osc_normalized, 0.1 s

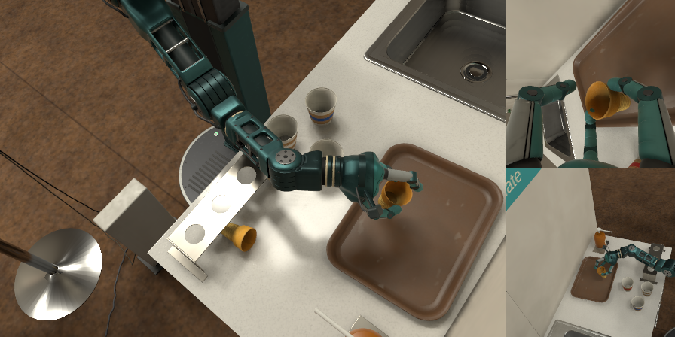R 82 740 1045, -48 59 -65, 28 -60 -75, 56, tips 0 -33 152, 33 19 153, -33 19 153. Camera 467 841 1830, -28 -42 -86, -63 76 -17

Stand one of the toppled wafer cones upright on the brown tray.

[-0.042, 0.009, -0.004, 0.069, 0.012, -0.007, 0.44, 0.000, 0.000, 0.000, 0.000, 0.000, 0.000, 0.000, 0.000, 0.000]
